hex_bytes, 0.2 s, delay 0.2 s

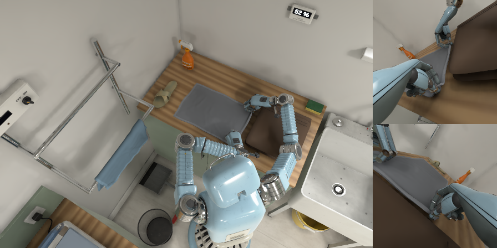R 346 1410 850, -1 100 0, -91 -1 41, 2, tips 16 74 127, 25 93 126, 7 92 126, -9 63 70, -21 61 61. L 226 1410 634, 0 100 1, 10 1 -100, 9, tips 16 -78 127, 26 -103 127, 7 -104 127, -9 -63 72, -21 -60 62. Camera 2327, -4 88 47, 100 4 0

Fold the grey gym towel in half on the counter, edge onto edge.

8008028008008007FFFFF8008008008008008008008008008017F97ED8028007E07FF8008008008007FFF9F800800800800800800800800800800800800800800800
